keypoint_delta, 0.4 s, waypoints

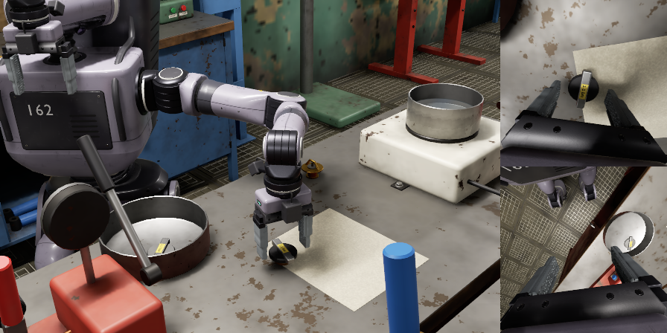R -411 387 1081, 0 100 0, 100 0 -7, 94. L 38 672 933, -1 100 -1, 92 1 38, 80. Camera 713, -2 47 88, 100 4 0

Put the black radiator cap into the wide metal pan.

R500500500 L500524500499501500499501500
